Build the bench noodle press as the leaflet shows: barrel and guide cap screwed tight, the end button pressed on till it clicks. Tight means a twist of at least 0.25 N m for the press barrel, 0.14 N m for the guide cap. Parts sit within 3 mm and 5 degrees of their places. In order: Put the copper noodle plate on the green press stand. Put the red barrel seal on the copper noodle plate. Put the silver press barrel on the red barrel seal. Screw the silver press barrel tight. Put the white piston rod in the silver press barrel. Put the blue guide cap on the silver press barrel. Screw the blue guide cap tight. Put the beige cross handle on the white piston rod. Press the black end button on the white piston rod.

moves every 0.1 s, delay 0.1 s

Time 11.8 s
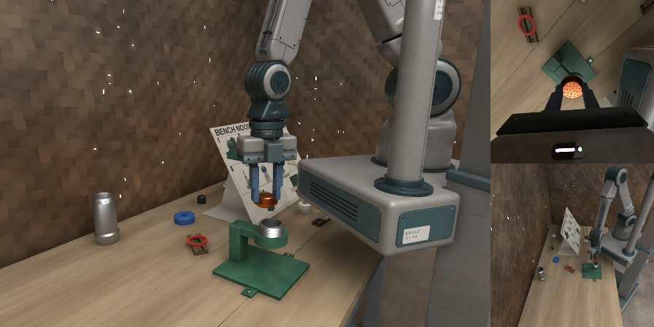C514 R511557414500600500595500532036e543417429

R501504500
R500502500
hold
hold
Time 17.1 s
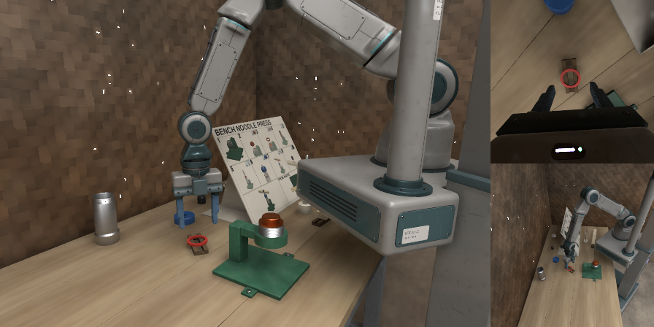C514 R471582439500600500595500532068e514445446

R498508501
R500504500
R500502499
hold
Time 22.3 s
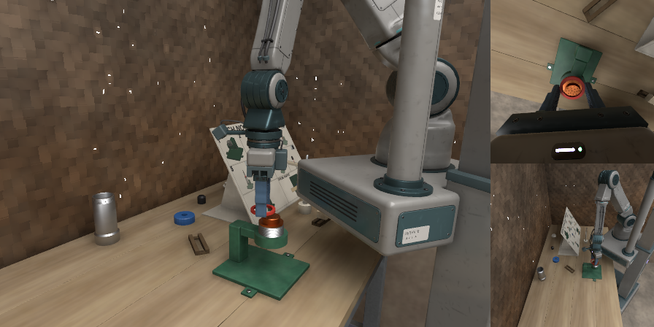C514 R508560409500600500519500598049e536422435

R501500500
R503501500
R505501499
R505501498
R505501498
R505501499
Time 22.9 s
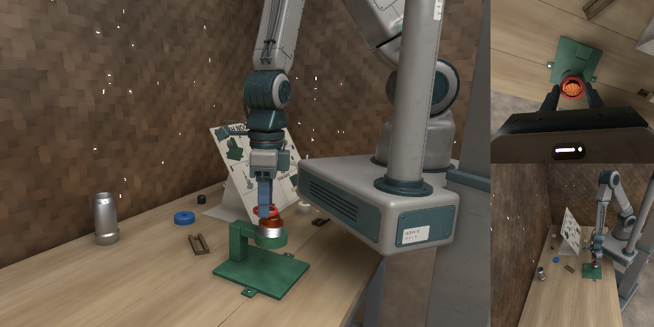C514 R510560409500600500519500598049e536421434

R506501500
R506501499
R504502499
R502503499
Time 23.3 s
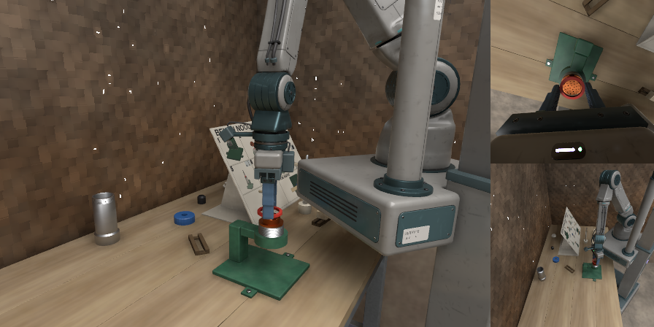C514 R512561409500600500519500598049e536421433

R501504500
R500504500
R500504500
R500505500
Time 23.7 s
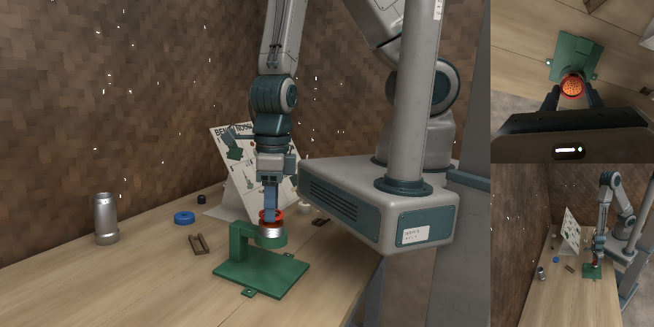C514 R512562408500600500519500598049e535422432

R500505500
R500504500
R500503500
R500502500
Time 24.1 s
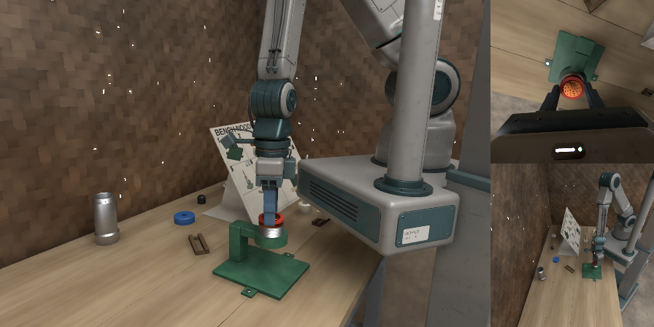C514 R512564408500600500519500598049e534423430

R500502500
R500502500
hold
R500500500
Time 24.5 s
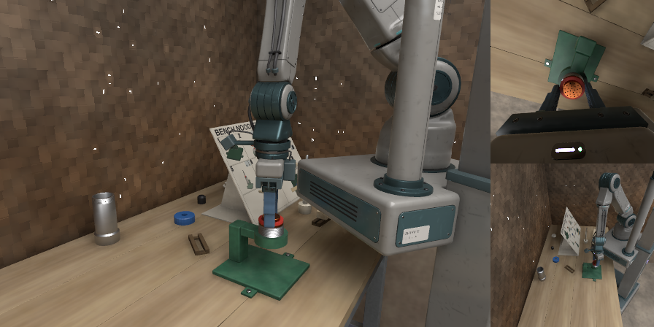C514 R512565408500600500519500598049e533423430

hold
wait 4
R500500500500500500516
hold
hold
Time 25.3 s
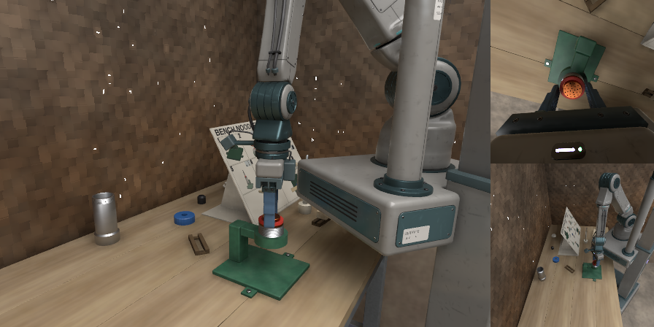C514 R512565408500600500519500598064e533423430

hold
R499495501500497500500
R496486502500493500500
R486481506500488500509
R470484512500484500500
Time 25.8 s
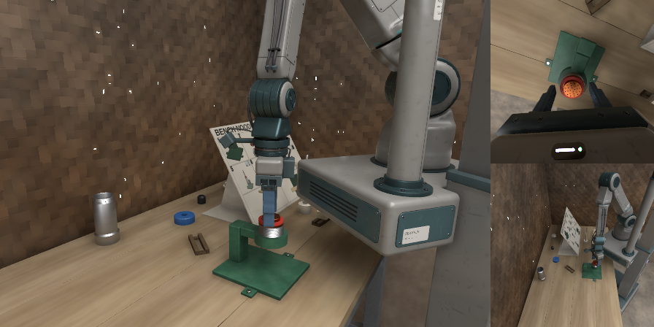C514 R511563408500600500514500599065e535422432

R456491517500481499500
R449496519500480499500
R448497520500479500500
R447498520500479501500
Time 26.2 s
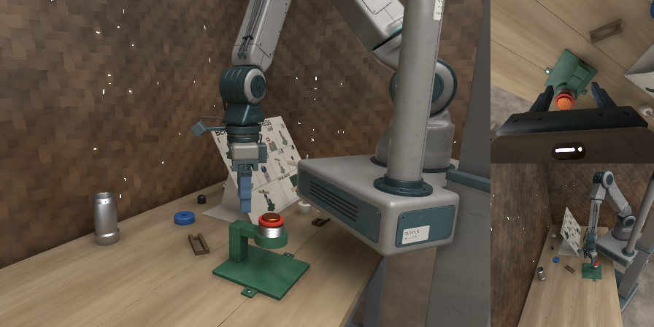C514 R496558415501600500490500599074e533425445

R447498520500479500500
R447498520500480500500
R447497520500480500500
R447497520500480501500
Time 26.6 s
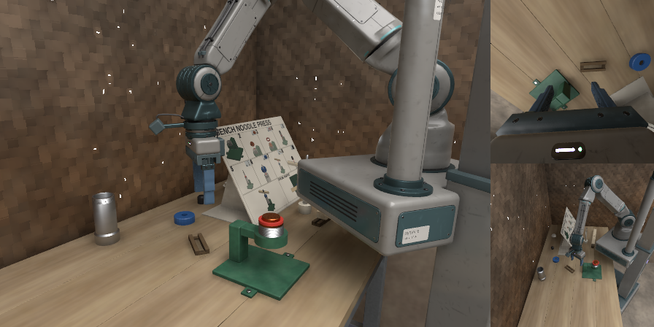C514 R475557423501600500462500592074e526435457

R447498520500480501500e482532519
R447498520500479501500
R447498521500479500500
R447498520500480500500
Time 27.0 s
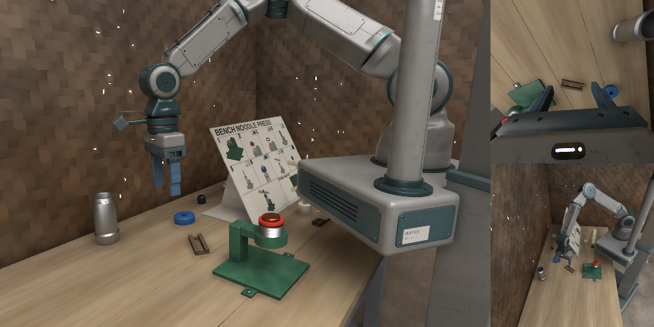C514 R453556431501600500437500578074e518448464

R446498519500480501500
R446498520500480501500
R447497520500480501500
R448498518500480501500
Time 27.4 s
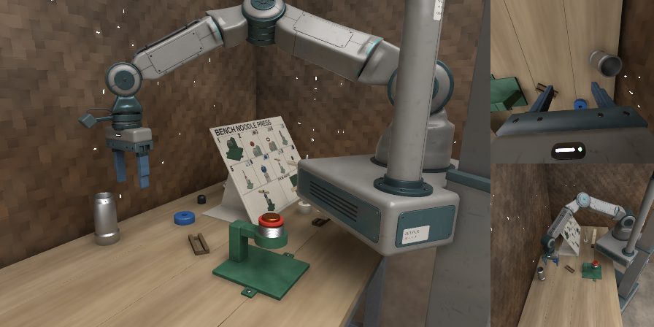C514 R432555440501600500418501557074e509463464

R455500516500482501500
R468507511501485501500
R481511507501488501500
R491511502501492501500
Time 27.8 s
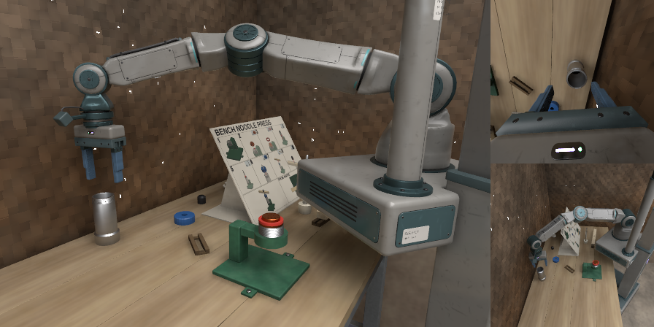C514 R414556447501600500406501535074e500481455

R497507500500496500500
R499504500
hold
hold
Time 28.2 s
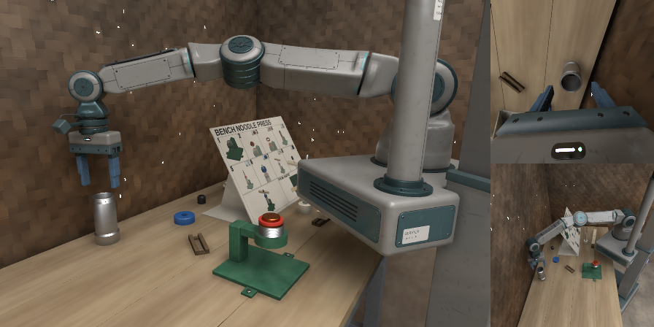C514 R412559447501600500404501528074e499487452

hold
hold
R502509499
R504519499
R504527500
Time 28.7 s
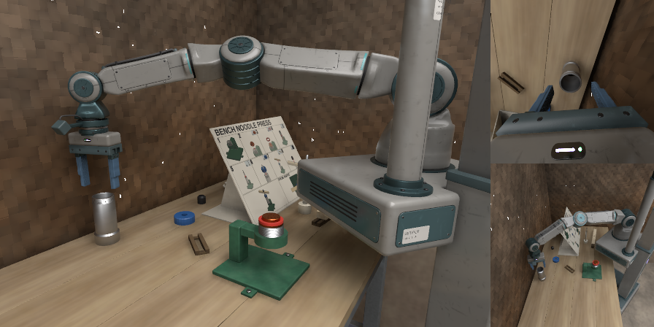C514 R412560447500600500404500528074e499487452

R501528501
R500524500500499501500
R500519499
R501511500
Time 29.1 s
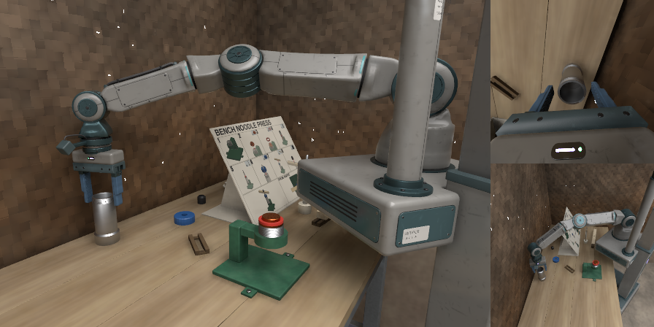C514 R413571447500600500404500527074e498492453

R500507500
R500503501
hold
R500500500
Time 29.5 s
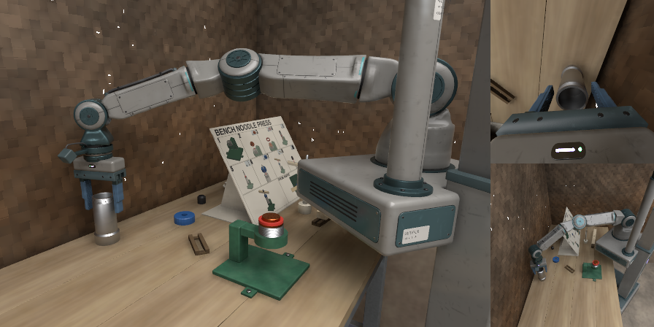C514 R413575447500600500404500527074e498494453

R500500500
R500500500500500500460
R501500500500500500460
R501500500500500500460
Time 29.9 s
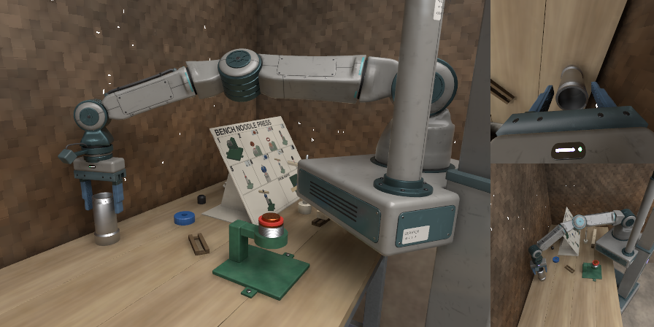C514 R413575447500600500404500527072e498494453

R500500500500500500490
R500500500500500500490
R500500500500500500490
hold
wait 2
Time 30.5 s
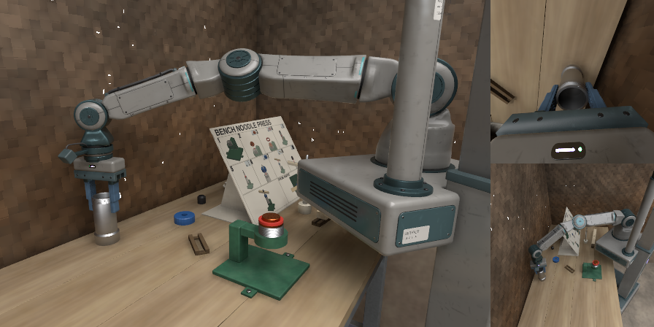C514 R413575447500600500404500527051e498494453

hold
R502489500500496500500
R505478499500491500500
R513469496500485500500e509470519
R523468491500482500500
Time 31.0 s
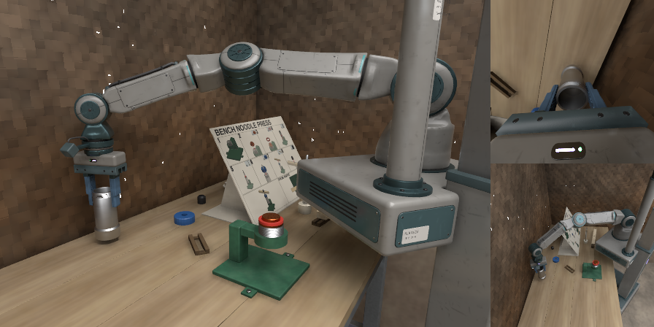C514 R414570447500600500402500519051e499490455

R532471488500481500500
R539474486500481500500
R543477485500480499500
R544478485499480499500
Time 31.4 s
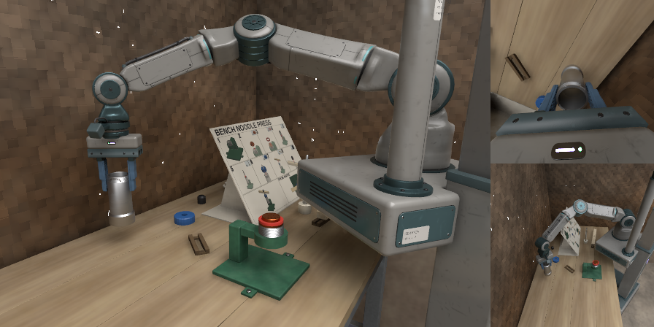C514 R427559442499600501400499492051e506473465

R544479485499480499500
R544478484499480499500
R543478484500480499500e523471512
R543478484500480499500e523473511
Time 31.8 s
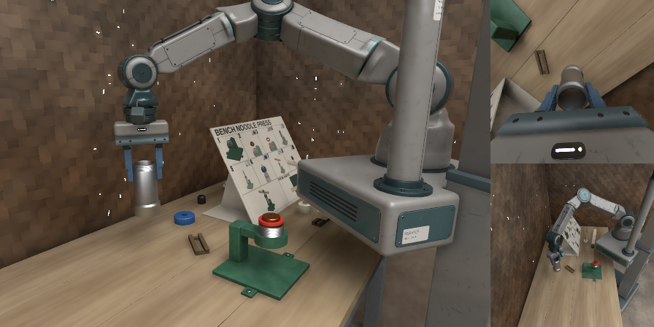C514 R445551435500600500406500465051e516458471

R543479484500480500500e524474509
R543479484500480500500
R543478484500480499500
R543478484500481499500
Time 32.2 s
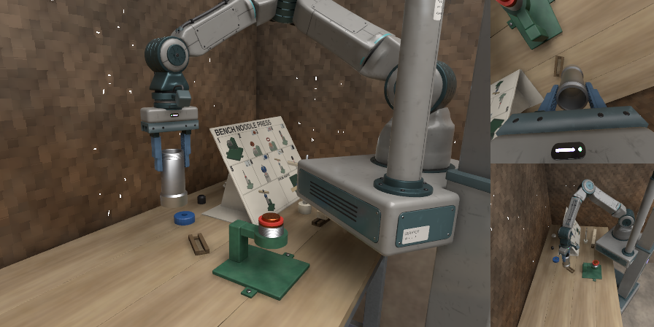C514 R462542429499600501420500440051e526447475

R543479484499481499500
R543481484499480499500
R543485485500480499500
R543489484500480500500e520487504
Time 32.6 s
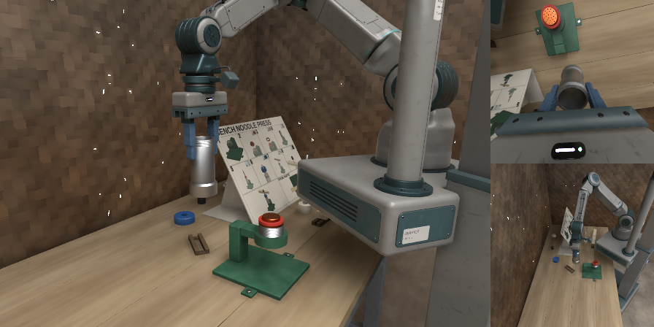C514 R479535423500600500439500421051e536438476

R544493483500480500500
R545497484499480499500
R546502484500481499500
R546505483500481499500
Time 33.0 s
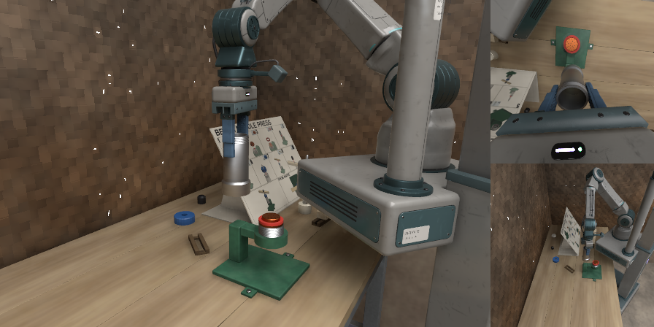C514 R497533416500600500463500407051e544432478

R545507483500481500500
R542507485500481499500
R532509489499484499500
R520511492499488499500
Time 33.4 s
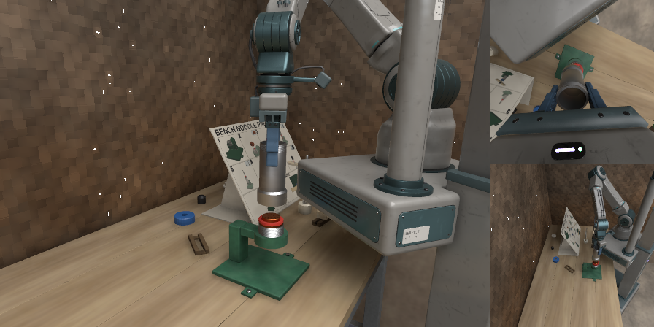C514 R515536410500600501489501401051e547430476

R509510496500493500500
R503507498500496500500
R501504500500498500500
hold
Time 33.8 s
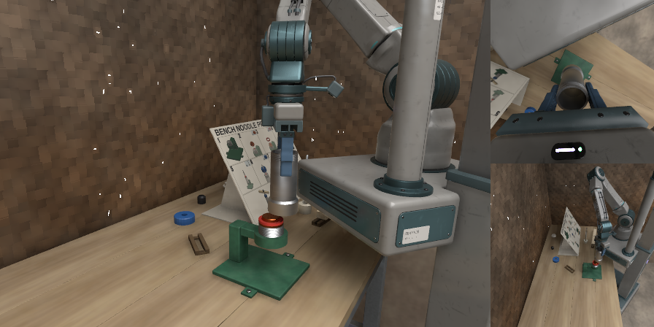C514 R518540408500600500498500400051e544431476

R500500500
hold
hold
hold
hold
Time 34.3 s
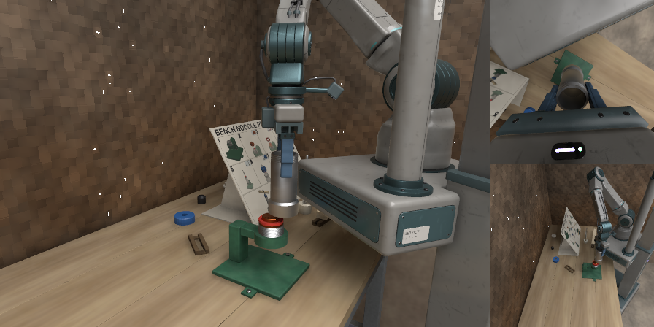C514 R518540408500600500499500400051e544431476

R499499500
R496500500
R495501500
R494501500
R494501499
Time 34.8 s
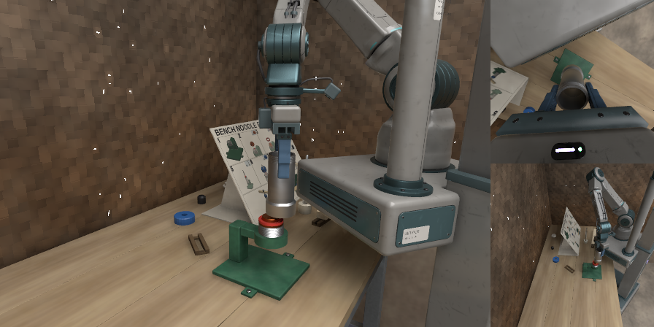C514 R517540408500600500499500400051e543432476

R494500499
R494500499
R495501500
R495501500
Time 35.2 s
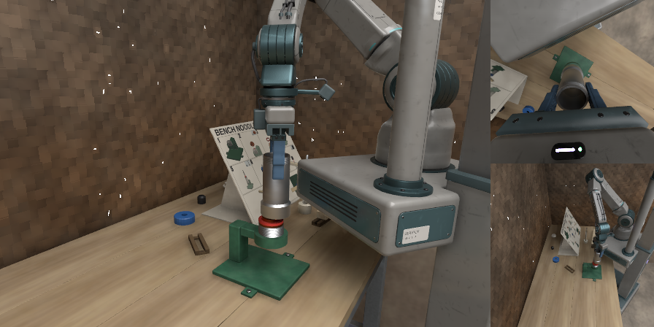C514 R514541408500600500499500400051e542432475

R494501500
R495501500
R498503500
R500504500
